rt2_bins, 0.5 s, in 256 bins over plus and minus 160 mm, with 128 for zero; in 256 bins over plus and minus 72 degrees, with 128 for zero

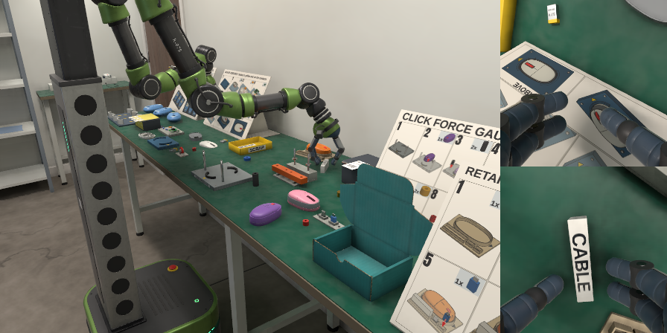R 587 -391 28, 0 0 -100, -60 80 0, 37, tips 0 -26 145, 12 28 146, -12 28 146. L 508 282 132, 13 -46 -88, -23 85 -48, 28, tips 0 23 145, 12 -22 146, -12 -22 146. Base. Camera -295 -1385 505, 47 81 -35, 85 -52 -5

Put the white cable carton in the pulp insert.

0 128 128 128 128 128 128 213 128 133 128 128 123 128 128 123 128 128 128 128 128 128 128 199 128 128 128 128 128 128 128 128 128 128 128 128
